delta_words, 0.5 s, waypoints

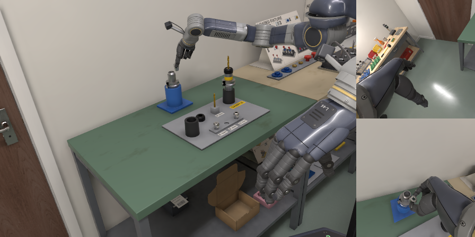R -47 432 1304, -39 92 0, 2 0 100, 10, tips 15 28 124, 16 62 125, 6 45 63, -10 42 56, -22 42 51. L 159 332 373, 0 100 0, 97 0 22, 96, tips 15 12 123, 21 -106 124, 4 -106 125, -13 -107 122, -28 -104 102. Base. Camera 660, -5 48 88, 100 9 0

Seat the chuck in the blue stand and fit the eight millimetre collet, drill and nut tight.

R left 27 away 31 tipaway 0 close 10t501514496i502487496m500500500r500500500l501500500 L right 0 B500500500
